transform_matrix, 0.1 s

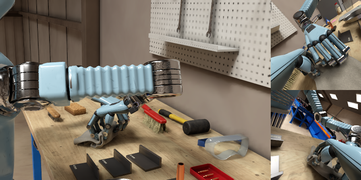R 462 -173 44, 0 0 -100, 0 100 0, 4, tips 15 79 126, 24 99 127, 6 100 127, -11 95 123, -28 97 106. L 559 -175 43, 0 0 -100, 0 100 0, 4, tips 16 -77 127, 25 -97 127, 7 -98 128, -11 -90 122, -27 -93 106. Camera -568 -681 498, 91 34 -24, 36 -93 2
right matrix: -1.000 0.000 0.001 0.462 0.000 1.000 -0.002 -0.173 -0.001 -0.002 -1.000 0.044; gripper: 0.004; thumb: 0.015 0.079 0.126; index: 0.024 0.099 0.127; middle: 0.006 0.100 0.127; ring: -0.011 0.095 0.123; little: -0.028 0.097 0.106
left matrix: -1.000 -0.001 -0.004 0.559 -0.001 1.000 0.004 -0.175 0.004 0.004 -1.000 0.043; gripper: 0.004; thumb: 0.016 -0.077 0.127; index: 0.025 -0.097 0.127; middle: 0.007 -0.098 0.128; ring: -0.011 -0.090 0.122; little: -0.027 -0.093 0.106

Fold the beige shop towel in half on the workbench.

right matrix: -1.000 0.001 -0.001 0.462 0.001 1.000 -0.009 -0.185 0.001 -0.009 -1.000 0.042; gripper: 0.000; thumb: 0.018 0.097 0.119; index: 0.023 0.089 0.124; middle: 0.006 0.093 0.125; ring: -0.011 0.094 0.122
left matrix: -1.000 -0.002 0.002 0.559 -0.002 1.000 0.002 -0.188 -0.002 0.002 -1.000 0.042; gripper: 0.000; thumb: 0.018 -0.097 0.119; index: 0.022 -0.084 0.123; middle: 0.006 -0.089 0.125
